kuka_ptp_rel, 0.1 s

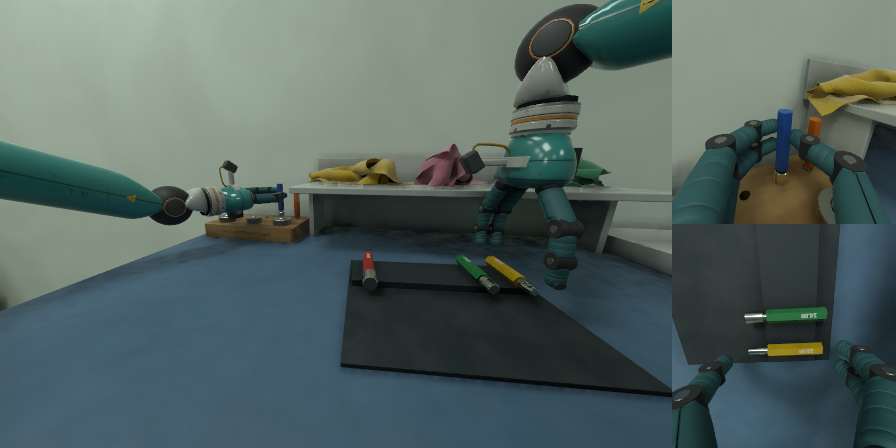R joints 106 43 -77 82 -87 87 -136, 545 -66 906, 0 0 -100, 95 32 0, 113, tips 0 -66 145, 12 64 146, -12 64 147. L joints 41 81 -42 89 -97 -21 -91, 659 412 946, 95 -30 -1, -30 -95 1, 8, tips 0 13 145, 12 -13 146, -12 -13 147. Torso joints 431. Base. Head 24 14. Camera 188 38 1016, 88 40 -25, 41 -91 0

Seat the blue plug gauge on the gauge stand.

R: GRIP(112.4)
L: GRIP(0.0)
